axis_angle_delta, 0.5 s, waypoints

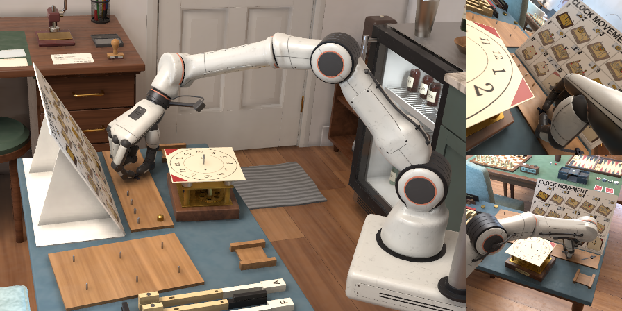R 757 107 11, 3 5 -100, 48 88 5, 0, tips 25 50 154, 26 80 156, 9 62 96, -14 57 86, -29 56 77. Base. Camera 70 1614 913, 25 -86 -45, -95 -31 7

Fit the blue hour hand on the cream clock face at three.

position: 0.1 0.0 1.1; thumb: 0.0 0.3 -0.1; index: 0.1 -0.1 -0.2; middle: 0.0 0.1 -0.3; ring: -0.1 0.3 -0.4; little: -0.1 0.2 -0.2
base: 0.0 0.0 0.0
